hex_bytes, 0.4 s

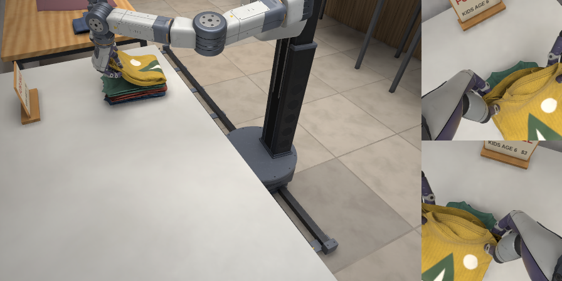R -384 536 1124, 60 78 -16, -79 55 -27, 3, tips 15 36 124, 20 55 125, 5 54 125, -13 48 121, -28 50 109. L -335 536 978, 38 78 49, 79 -55 27, 4, tips 15 -34 124, 21 -53 126, 4 -52 126, -13 -47 122, -28 -49 109. Base. Camera 685, 0 67 74, 100 0 0

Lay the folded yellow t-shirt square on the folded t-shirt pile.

7BE9748D07F27FB7F7FFF8008008008008008008008008008008008008008008007AF68B8C28137FE80CFFF800800800800800800800800800800800800800800800800800800
